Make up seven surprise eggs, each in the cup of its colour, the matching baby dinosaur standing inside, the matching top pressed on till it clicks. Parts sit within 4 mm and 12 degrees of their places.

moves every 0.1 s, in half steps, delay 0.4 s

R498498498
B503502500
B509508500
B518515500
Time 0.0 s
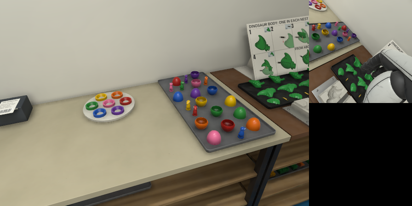C533 R658565409500600500441500581136t521485675i530648677m506649678r482650673l460647646e627477300

B528522499
B536529499
B541534499
B545537499
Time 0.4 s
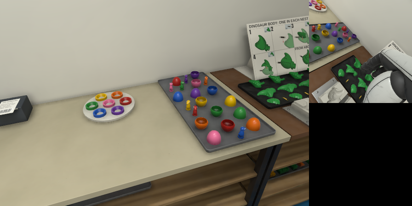C533 R655565410500600500441500581136t521485675i530648677m506649678r482650673l460647646e625477301

B549539499
B550540500
B549540500
B545537499
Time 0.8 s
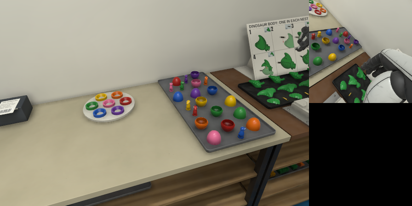C533 R635565415500600500442500581136t521485675i530648677m506649678r482650673l460647646e607477305

B542534499
B536529499
B529524500
B519516500
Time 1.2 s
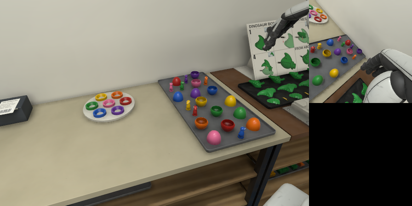C533 R608565423500600500442500581136t521485675i530648677m506649678r482650673l460647646e580477313

B510508500
hold
hold
hold
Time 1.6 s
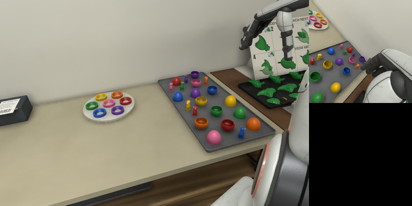C533 R589565427500600500442501581136t521485675i530648677m506649678r482650673l460647646e560477318

hold
hold
Rr500498500
Ri502500500m501500500r500472500l501489505
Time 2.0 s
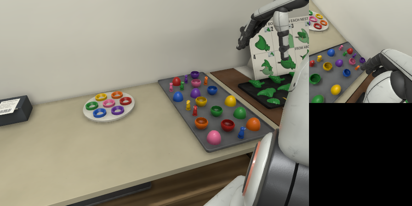C533 R589565428500600500442500581136t521485675i530648677m506649678r482650673l460647646e557477319

Ri503500500m502500500r501427480l505450508
Ri503500500m503500500r503415438l510415480
Rr503448428l509427439
Rr502485455l506467439
Rl500498464
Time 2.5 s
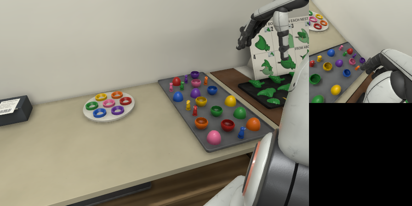C533 R588565428500600500442500581136t521485675i531648677m506649678r482628673l461638650e557477319

Rr501500497l500501492
R495498495t500502501i500494501m500497500r500501494l500501495
R478498477500508500500t500508501i500489501m500492500
R457500457500516500500t500513501i500487500m500488500
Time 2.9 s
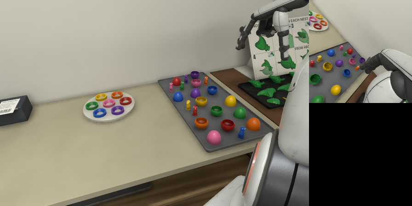C533 R588565428500600500442500581136t521484675i533648677m509649678r486556600l470553592e557477319

R440504442500520500500t500513501i500489500m500488500
R433512434500522498500i500489500m500488500
R431526436500524500500i500488500m500488500
R432538438500524500500i500488500m500488500
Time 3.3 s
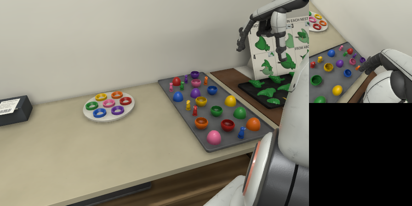C533 R585566425500600500445500584131t521489676i533638678m509643678r486557595l470555585e556476316

R438552443500524500500t500502498i500488500m500488500
R447562449500524500500t500508499i500488500m500488500
R455576457498522500500t500511500i500489500m500488500
R464584465500522500500t500512500i500495500m500490500
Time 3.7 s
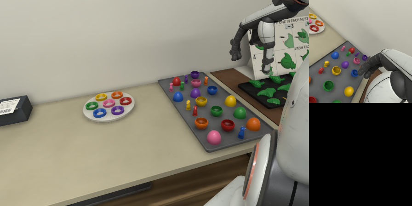C533 R571570411500600500461500592102t522501678i533623678m509627678r486557594l470555585e544469299

R474588475500522500500t500513500i500497500m500495500
R481590482500522500500t500512500m500497500
R488574490500518500500t499500500m500499500
R493556493500514500500t500505499i500496499m500496499r500500498l501500499
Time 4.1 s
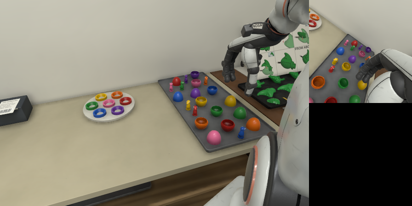C533 R561585400500600500479500598078t522510677i533608678m509611678r486557594l470555585e537468288

R494548497502512500500t500502500i501500500m501500500r500500499l501500500
R498532500502508498500t500506500m500501500
Rt500504500i500500501m500499500
R500498500t500501500i500501500m500501500
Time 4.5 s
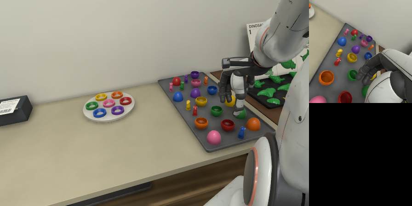C533 R557603397500600499494501600065t521520677i533606678m509606678r486557594l470555585e539468292

Rt500501500
R500500500
R504514501
R508534502
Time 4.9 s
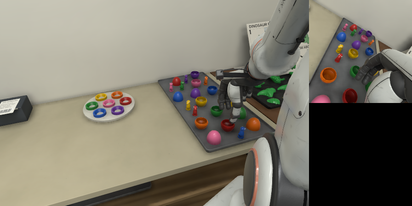C533 R557609396500600500499500600058t522526676i534605678m509605678r486557594l470555584e540469297

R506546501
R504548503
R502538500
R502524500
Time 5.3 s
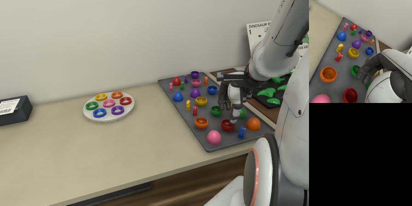C533 R557611396500600500499500600059t522526676i534606678m509607678r486557594l470555584e540469298

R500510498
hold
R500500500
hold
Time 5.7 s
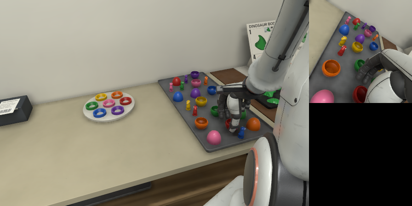C533 R558621397500600499499501600059t522526676i534606678m509607678r486557594l470555584e544471308

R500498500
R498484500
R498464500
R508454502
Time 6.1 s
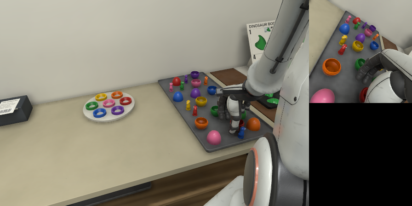C533 R558622397500600500499500600059t522526676i534606678m509607678r486557594l470555584e545472310

R520454502
R530464504
R540486506
R542506506
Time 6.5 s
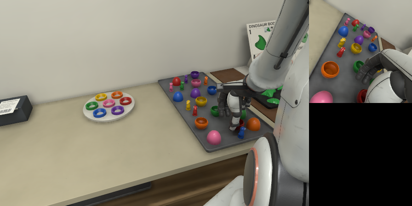C533 R558617397500600500499500600059t522526676i534606678m509607678r486557594l470555584e543471306

R526508505
hold
hold
hold
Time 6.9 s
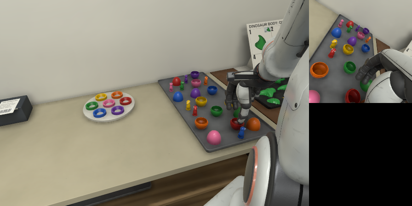C533 R565611398500600500499500600059t522526676i534606678m509607678r486557594l470555584e543470301

hold
R498514498
R498530498
R498540498
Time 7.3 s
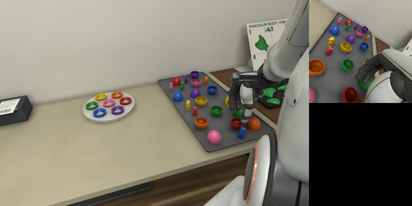C533 R568612399500600500499500600059t522526676i534606678m509607678r486557594l470555584e544470304

R498538500
R496528497
R498514498
R498506498
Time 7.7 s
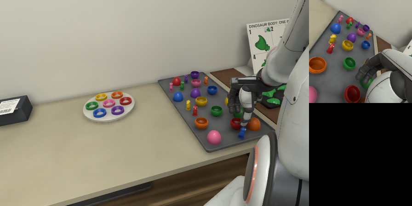C533 R567616398500600500499500600059t522526676i534606678m509607678r486557594l470555584e546471306

hold
hold
R500498500
hold
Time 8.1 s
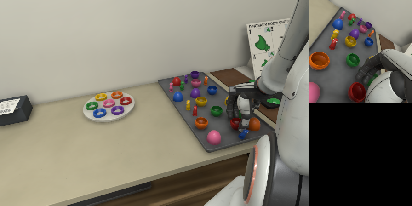C533 R567622398500600500499500600059t522526676i534606678m509607678r486557594l470555584e548473312

hold
hold
Rt500504500i500495500m500495500
hold
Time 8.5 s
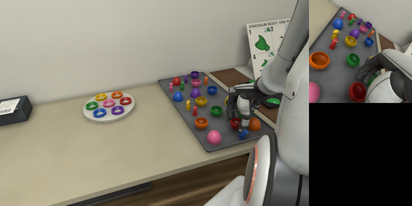C533 R567622398500600500499500600059t522526676i534606678m509607678r486557594l470555584e548473312

Rt500504500i500495500m500495500
Rt500504500i500495500m500495500
Ri500495500m500495500
Rt500504500i500495500m500495500
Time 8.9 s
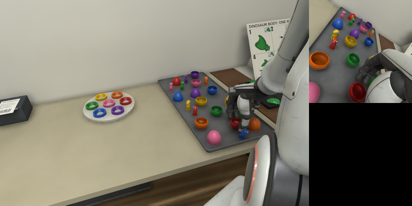C533 R567622398500600500499500600054t522528676i534603678m509604678r486557594l470555584e548473312

Rt500499500i499500500m500495500
Rt500501500i500499500m500499500
Rt500506499i500497499m500499499r500501498l500501499
Rt500511498i500495499m500498499r500500496l500500496
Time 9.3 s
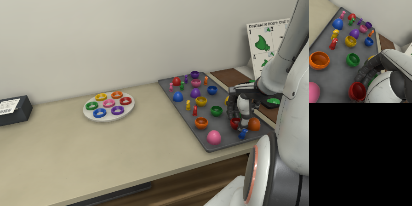C533 R567622398500600500499500600045t522532677i534598678m509598678r486557594l470555584e548473312

Rt500511498m500497499r500500496l501501496
Ri499494499m500495499r500500496l501501496
R500494500r500500496l501501496
R500486500t501510499r500501496
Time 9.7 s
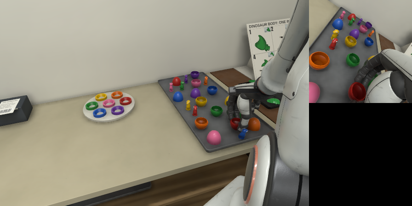C533 R567622398500600500499500600043t522532677i534597678m509597678r486557592l470556583e548473312

R498468500r500501496l500501497
R494448501r500501496l500501497
R482438507
R467442514r499501497l500501497
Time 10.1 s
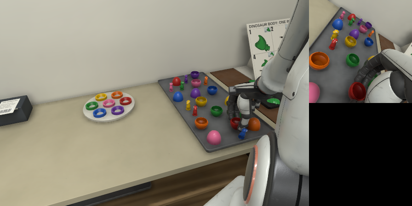C533 R567621398500600500499500600042t521533676i534596678m509596678r486557587l470557578e548473312

R455446520
R466464516t502510498r499502498l500501498
R486484508
hold
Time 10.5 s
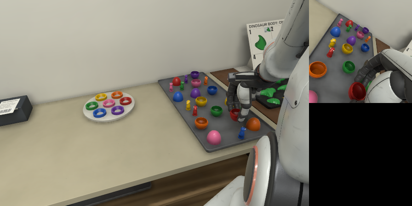C533 R564610399500600500499500600042t521533677i534596678m509596678r486558582l470558574e544470303

Rr500502499
R498500500
R474496509
R443490522
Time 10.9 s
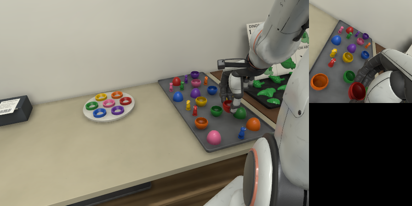C533 R559604402501600500499500600042t522533677i534596678m509596678r485560580l469559572e540469298

R431490530500500500500
R435494530
R439496531
R442496528
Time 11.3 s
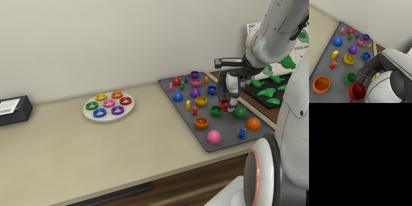C533 R555604404500600500499500600042t522533677i534596678m509596678r486561579l469559572e540469298

R444494524
R449494523
R451498521
R449498521
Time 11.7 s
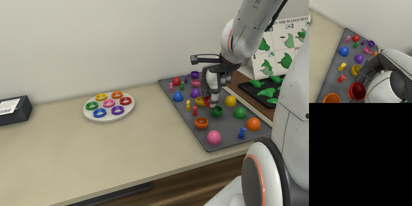C533 R541603410501600499499501600042t522533677i534596678m509596678r486561579l469559572e538469301

R447498520
R445500522
R443502522t500510498
R431500530
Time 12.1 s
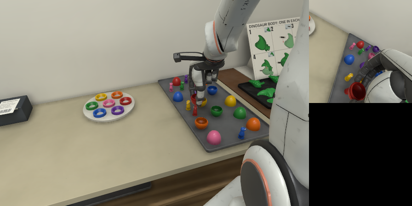C533 R530603415500600499499501600042t522533677i534596678m509596678r486561579l469559572e536470304

R413500540
R403498549
R405498547
R403498547
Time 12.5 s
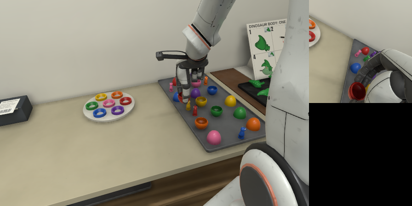C533 R518603420501600499499501600042t522533677i534596678m509596678r486561579l469559572e534471309

R403498547
R403496549
R405494549
R405500549
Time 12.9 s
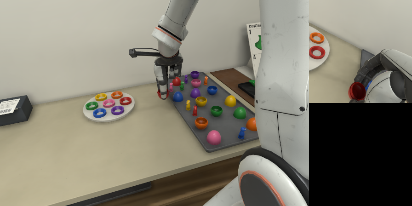C533 R497603430501600499499501600042t522533677i534596678m509596678r486561579l469559572e527475318

R408510545
R414524543
R424536536
R448546525
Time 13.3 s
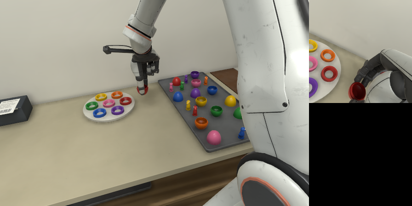C533 R475603441501600499499501600042t522533677i534596678m509596678r486561579l469559572e517481329

R473550513
R495534503
R502512500
R502500498
